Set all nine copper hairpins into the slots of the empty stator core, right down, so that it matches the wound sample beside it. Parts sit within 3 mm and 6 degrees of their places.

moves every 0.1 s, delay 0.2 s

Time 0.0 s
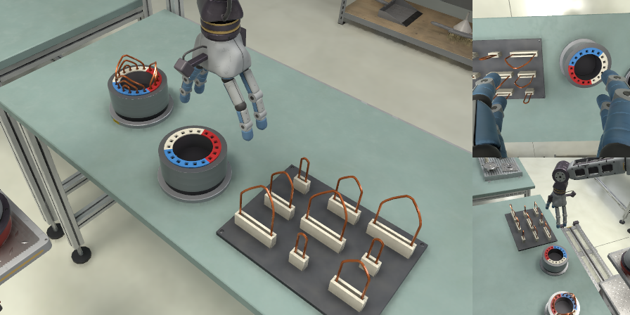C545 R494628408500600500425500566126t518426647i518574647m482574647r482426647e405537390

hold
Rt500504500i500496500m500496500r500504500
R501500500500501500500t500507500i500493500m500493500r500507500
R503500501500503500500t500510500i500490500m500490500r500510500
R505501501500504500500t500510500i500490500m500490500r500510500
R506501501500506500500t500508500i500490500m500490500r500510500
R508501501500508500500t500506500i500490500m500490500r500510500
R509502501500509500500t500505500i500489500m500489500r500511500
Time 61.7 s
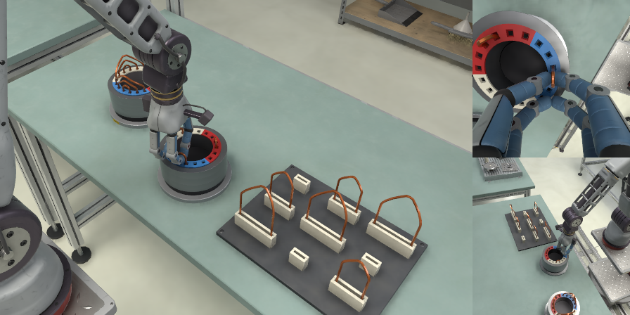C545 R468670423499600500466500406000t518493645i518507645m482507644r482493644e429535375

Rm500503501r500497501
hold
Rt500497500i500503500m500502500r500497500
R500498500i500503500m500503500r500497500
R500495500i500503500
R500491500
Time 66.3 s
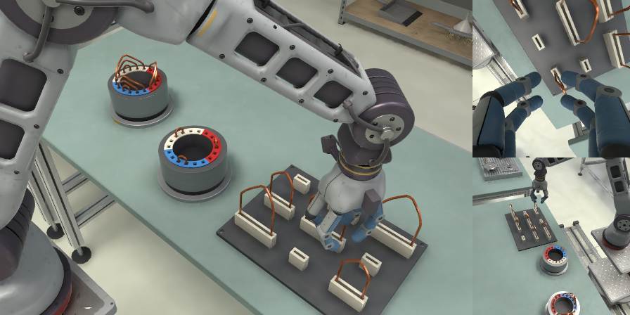C545 R544653361500600500591500541025t518480646i518521646m482521647r482480646e461544354

R511501492500483500500
R508501493500486499500
R506503494500488499500
R503506496500491500500
R502510498500494500500
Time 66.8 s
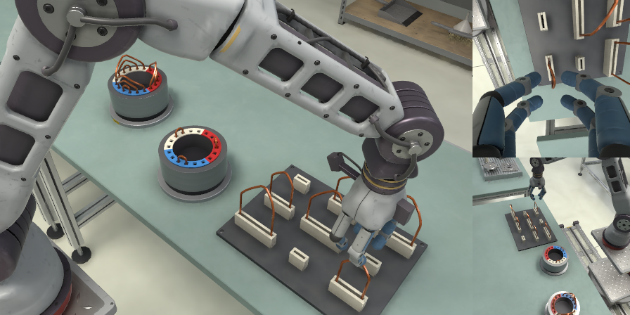C545 R550653356500600501573500568025t518480646i518521646m482521647r482480646e466547352

R501512499500497500500
R500513500500498500500
R500514500
R500515500
R500515500
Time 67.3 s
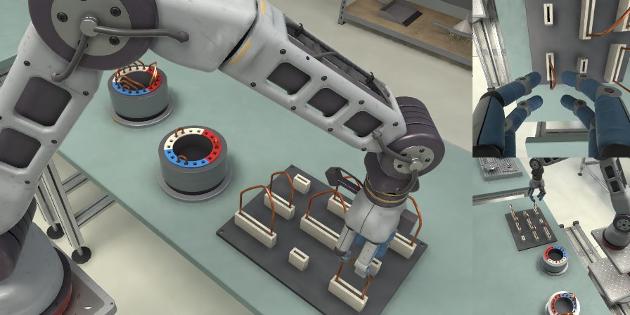C545 R551659355500600501565500576025t518480646i518521646m482521647r482480646e469549352

R500515500
R500515500
R500515500
R500513500
R500510500
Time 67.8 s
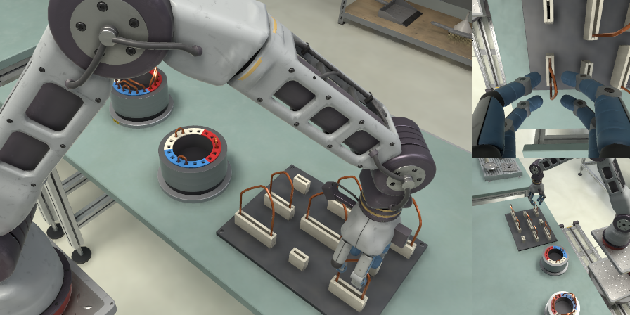C545 R551667355500600501565500576025t518480646i518521646m482521647r482480646e473552352

R500506500
R500504500
hold
hold
hold
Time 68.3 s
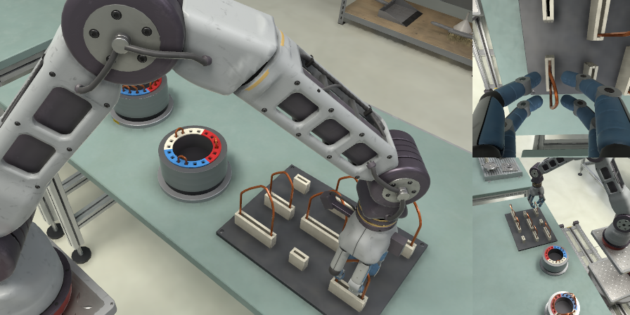C545 R551671355500600501565500576025t518480646i518521646m482521647r482480646e475553352

Rt500509500i500493499m500493499r500507499
hold
Rt500510499i500493499m500493499r500507499
Rt500511498i500493499m500493499r500507499
Ri500493499m500493499r500507499
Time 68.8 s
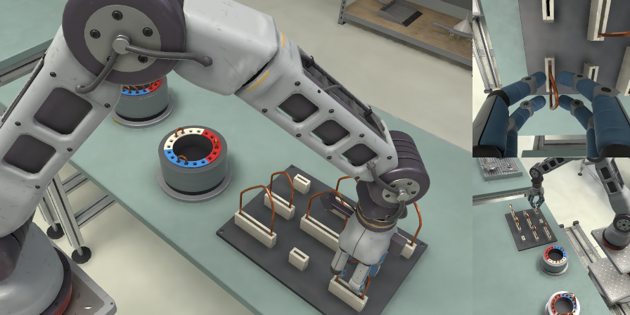C545 R551672355500600501565500576012t518488646i518515646m482515646r482485646e475553352

Ri500493499m500493499r500507499
Rt500505498i500493498m500493498r500507498
Rt500505497i500493498m500494498
Rt500503498r500505498
Rt500502499m500493497r500507497
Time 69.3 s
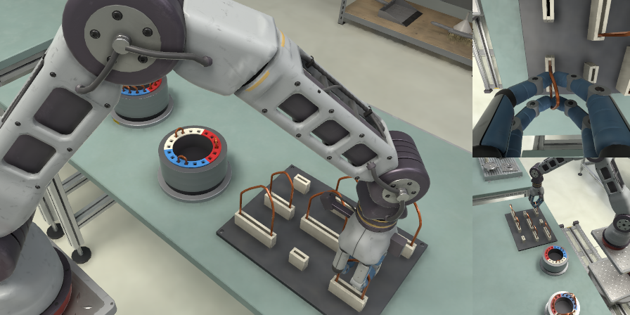C545 R551672355500600501565500576000t518496645i518508645m482506644r482494644e475553352

Rm500492496r500508496
Rm500492496r500509496
Rm500495498r500505498
R500499501m500497499r500503499
R499497501
R499493500i500495498
R500490500t501505497r500503498
R500487500i500496498
R500485500t500503498i500497498
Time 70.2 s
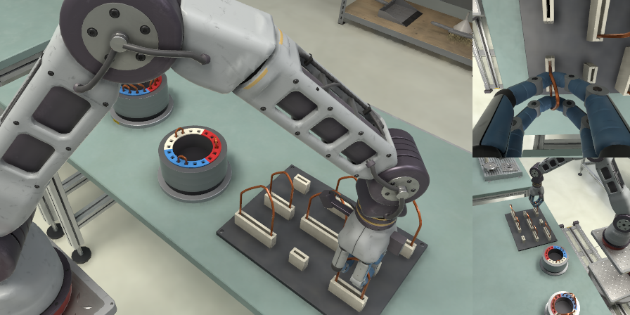C545 R551670355500600501565500576000t518495645i518506645m482505644r482495644e474553352

R500482500t500503499i500496498m500496497r500504498
R501480500i500495497m500494496r500505498
R501477499t500502499i500496498
R500478499t500502499m500495497
R499479500m500496499r500503499
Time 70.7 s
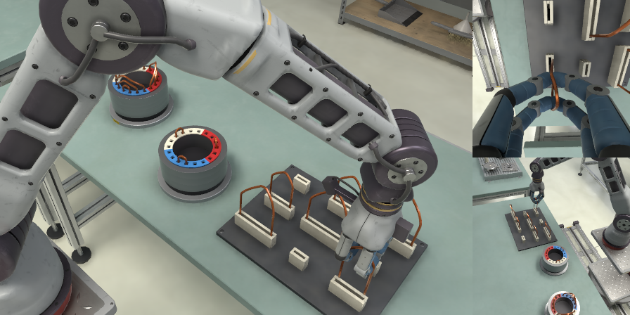C545 R551662355500600501565500576000t518496645i518506644m482504643r482496643e470550352

R499479500
R500478500i500496499m500497500r500502499
R501478499
R500478500m500497499r500503498
R499478502500499500500m500496498r500504498
